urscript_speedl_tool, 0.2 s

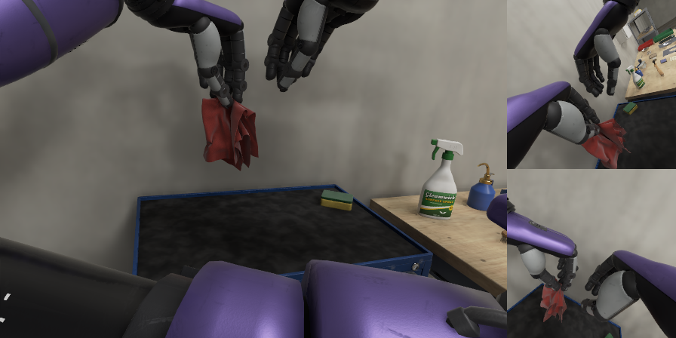R 61 36 762, -32 93 18, -32 -29 90, 26, tips 26 53 217, 36 106 218, 7 106 218, -22 111 213, -49 112 191. L -50 85 752, 22 92 31, -51 38 -77, 0, tips 26 -71 217, 37 -95 220, 7 -89 219, -22 -88 212, -49 -92 191. Camera 431, 2 32 95, 100 -5 0

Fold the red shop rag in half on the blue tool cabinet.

speedl(in_tool([-0.051, -0.039, 0.074, -0.26, 0.49, 0.35]), a=5) # right
rq_move(198) # right
set_thumb([0.001, 0.018, 0.006]) # right
set_index([0.000, -0.005, 0.002]) # right
set_middle([0.000, 0.025, 0.007]) # right
set_ring([-0.003, 0.007, -0.001]) # right
set_little([0.000, 0.023, 0.003]) # right
speedl(in_tool([-0.045, -0.018, 0.041, -0.37, 0.04, -0.01]), a=5) # left
rq_move(255) # left
set_thumb([0.000, 0.000, 0.000]) # left
set_index([0.000, 0.000, 0.000]) # left
set_middle([0.000, 0.000, 0.000]) # left
set_ring([0.000, 0.000, 0.000]) # left
set_little([0.000, 0.000, 0.000]) # left
